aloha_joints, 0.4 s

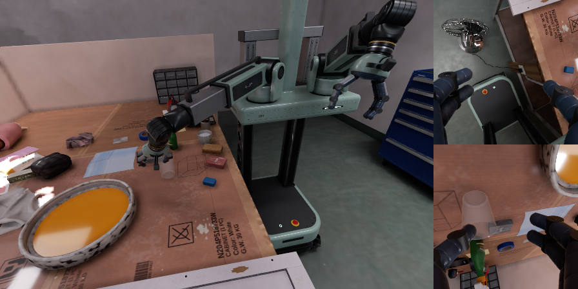R joints 54 82 146 -37 -88 33, 253 -694 158, -53 -30 -79, 19 -95 23, 64, tips 0 -45 146, 12 37 147, -12 34 146. L joints -22 114 23 14 -99 92, 463 -56 381, 15 -31 -94, -42 -88 22, 87, tips 0 56 146, 12 -48 147, -12 -48 147. Torso joints 670. Camera 933 -530 601, -85 12 -51, 17 98 -5
[-0.377, 1.990, 0.023, 0.239, -1.720, 1.602, 0.69, 0.000, 0.056, 0.146, 0.012, -0.048, 0.147, -0.012, -0.048, 0.147, 0.935, 1.434, 0.146, -0.650, -1.540, 0.568, 0.51, 0.000, -0.045, 0.146, 0.012, 0.037, 0.147, -0.012, 0.034, 0.146, 0.670]

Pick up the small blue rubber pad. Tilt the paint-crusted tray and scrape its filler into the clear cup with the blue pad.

[-0.571, 1.863, 0.030, 0.333, -1.629, 1.213, 0.51, 0.000, 0.042, 0.146, 0.012, -0.038, 0.147, -0.012, -0.038, 0.147, 0.946, 1.396, 0.134, -0.557, -1.055, 0.782, 0.36, 0.000, -0.037, 0.145, 0.012, 0.029, 0.146, -0.012, 0.029, 0.145, 0.670]
